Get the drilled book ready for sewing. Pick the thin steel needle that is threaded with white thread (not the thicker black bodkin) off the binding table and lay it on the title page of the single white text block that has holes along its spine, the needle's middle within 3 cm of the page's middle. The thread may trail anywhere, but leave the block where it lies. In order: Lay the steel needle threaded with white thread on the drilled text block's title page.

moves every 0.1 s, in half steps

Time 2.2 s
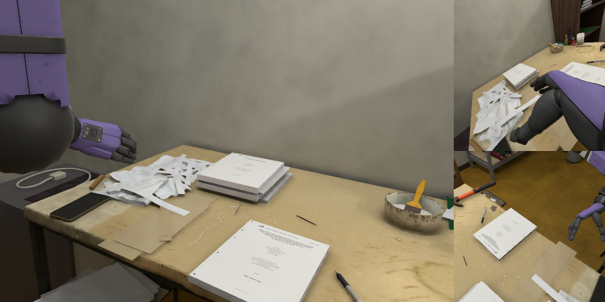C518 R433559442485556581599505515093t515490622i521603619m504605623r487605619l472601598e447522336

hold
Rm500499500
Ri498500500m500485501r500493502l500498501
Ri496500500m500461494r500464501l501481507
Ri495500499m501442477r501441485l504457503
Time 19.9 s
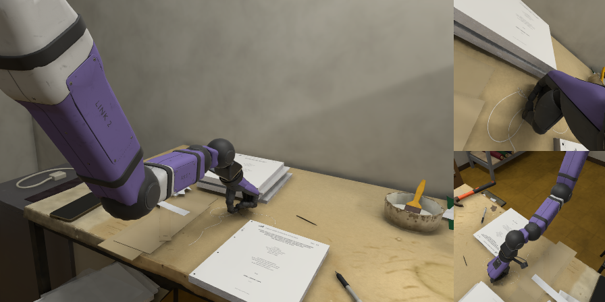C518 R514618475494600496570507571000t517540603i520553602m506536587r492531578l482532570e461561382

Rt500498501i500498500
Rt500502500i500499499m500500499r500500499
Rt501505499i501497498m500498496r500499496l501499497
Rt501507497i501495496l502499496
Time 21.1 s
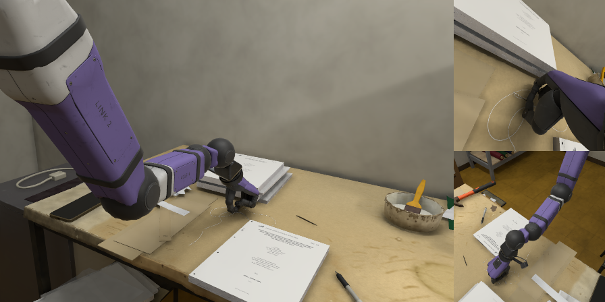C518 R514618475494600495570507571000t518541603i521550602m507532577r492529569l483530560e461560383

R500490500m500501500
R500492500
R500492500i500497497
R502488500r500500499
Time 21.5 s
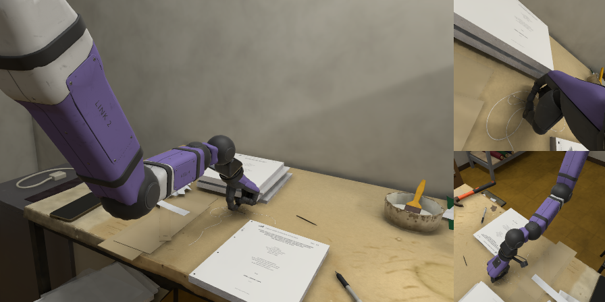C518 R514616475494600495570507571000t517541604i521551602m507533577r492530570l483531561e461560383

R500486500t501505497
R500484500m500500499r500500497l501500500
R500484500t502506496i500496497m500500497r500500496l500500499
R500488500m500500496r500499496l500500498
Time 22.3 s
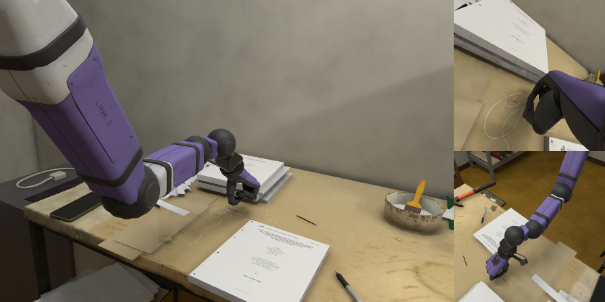C518 R514612475494600495570507571000t517542603i520551601m507532571r492529565l483531558e461560383

R500504502500488500500t501502498i500500499m500501503r500500503l501500503
R502506500500480500500t501496501i499506502m500502509r500501507l500500505
R504508503500472500500t501493502i497510503m500502513l500501511
R502508502500466500500t500493502m500502511l499502510
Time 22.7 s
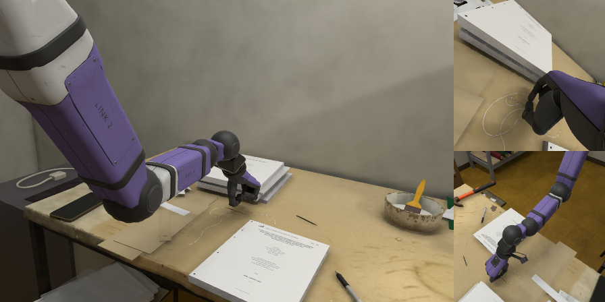C518 R514613475496600494560507580000t518539604i520556603m507534579r492530571l483531563e463561381

R500508502502464500500m500502508r499501503
R500510500502464500500t500498499m500501503r499501503l500501504
R500510498500468502500m500501502r499501503
R498506500500474502500r500501503
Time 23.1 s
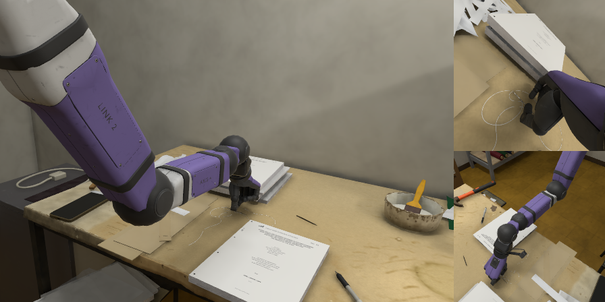C518 R514615475497600493537508593000t518534604i519561604m507536586r491531576l481532570e468560379

R500506500502480502500r500500502
R500510500502486500500
R502512500
R498512500l501500501
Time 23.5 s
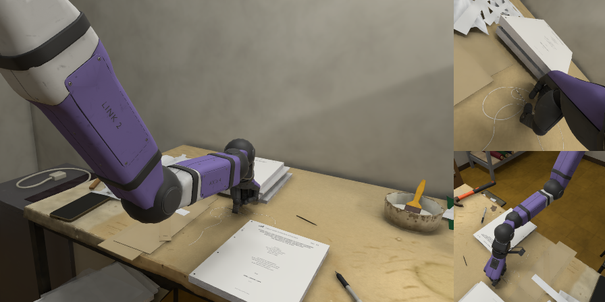C518 R514617475498600493527507596000t518534604i519561604m507536587r491531578l482532570e471560379

R498512498
R500512498
Ri499501501
hold
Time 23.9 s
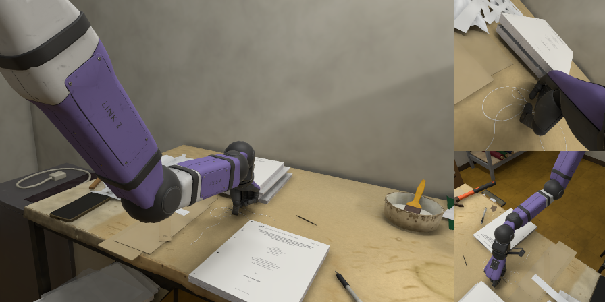C518 R514618476498600494527506596000t518534604i519559603m507536587r491531578l482532571e471559379

hold
Rt500505500i500497501
hold
hold
Rt500503500i501497500
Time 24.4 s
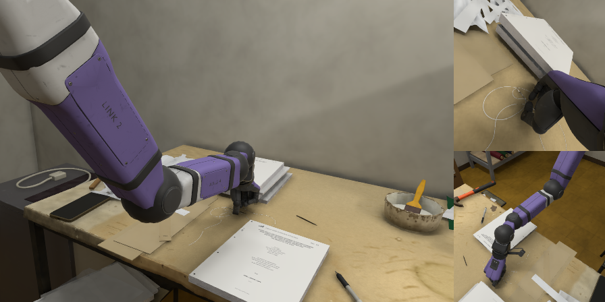C518 R514618475498600494527506596000t518539604i519556602m507536587r491531578l482532571e471560379

Ri501496500
hold
Rt500502501i500496500
Ri500496499
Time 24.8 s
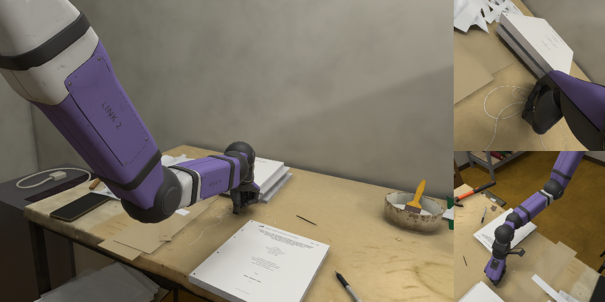C518 R514618475498600494527507596000t518540603i520553602m507536587r491531578l482532571e471560379

Rt500502501
Rt500503501
hold
hold
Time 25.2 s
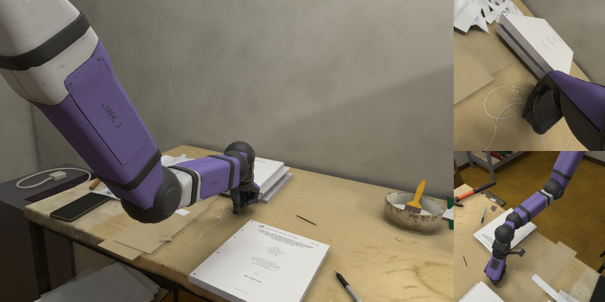C518 R514618475498600494527507596000t518541604i520552603m507536587r491531578l482532571e471560379

Rt500500499
Rt500503497i501495496m500499497r500499497l501500498
Rt501506495i502492494m500498496r500499496l502499496
Rt501507496m500498496r500499496
